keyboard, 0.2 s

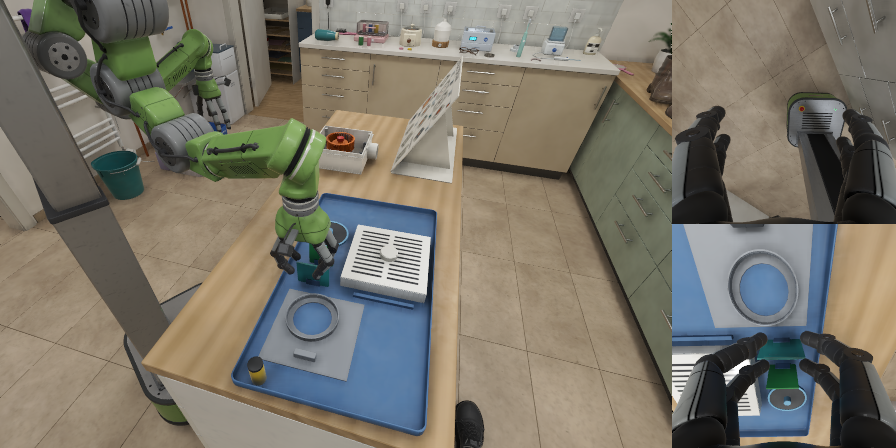R -52 493 466, 1 100 5, -97 0 25, 36, tips 18 -26 146, 18 26 146, -18 26 147, -18 -26 147. L -442 524 1217, 0 100 0, 65 0 -76, 126, tips 18 74 147, 18 -74 147, -18 -74 147, -18 74 147. Base. Camera 581, 1 64 77, 100 -1 0

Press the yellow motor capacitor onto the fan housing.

R> a17 s44 k1 x1
